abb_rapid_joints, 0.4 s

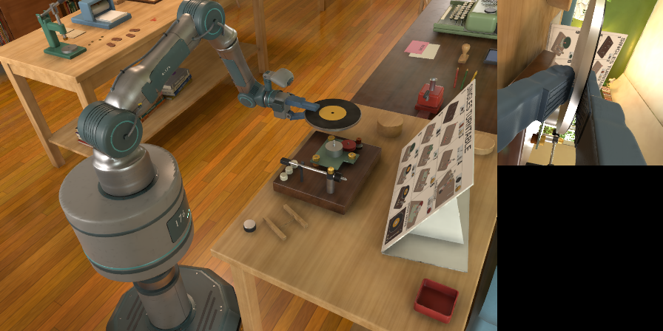R joints -64 62 97 -96 88 -111, 509 412 87, 94 -34 1, -1 1 100, 8. Torso joints 138. Base. Camera 662 -810 876, -24 73 -63, 97 23 -10
MoveAbsJ [-63.7,61.7,97.0,-96.4,88.1,-111.3], vmax, fine, tool0;
g_MoveTo 8.0;
Set_torso [138.2];
Set_base [0.0,0.0,0.0];

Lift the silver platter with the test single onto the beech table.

MoveAbsJ [-66.7,70.1,83.8,-94.3,89.2,-116.0], vmax, fine, tool0;
g_MoveTo 0.5;
